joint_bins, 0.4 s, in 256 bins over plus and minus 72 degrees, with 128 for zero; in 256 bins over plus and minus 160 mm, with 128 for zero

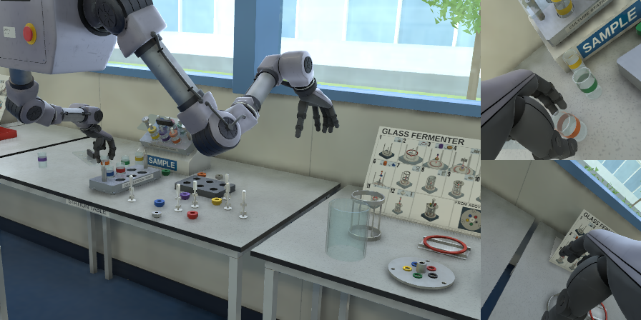R joints 18 28 105 24 -85 11, 551 -419 1103, 0 0 -100, 100 -9 0, 96, tips 15 -12 123, 26 105 124, 5 106 125, -16 106 122, -40 102 103. L joints 11 25 68 25 -44 -2, 517 487 855, 0 1 -100, -99 -13 0, 45, tips 15 -17 124, 23 -77 126, 5 -77 125, -11 -40 66, -27 -38 60. Torso joints 609. Base. Camera -751 -1150 1425, 77 58 -27, 61 -79 3

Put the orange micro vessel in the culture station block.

128 128 128 128 128 128 255 128 128 128 128 128 128 128 128 128 128 128 128 128 128 128 128 128 128 128 128 128 81 128 121 128 127 135 128 128 135 128 128 128 128 128 128 128 128 128 128 128
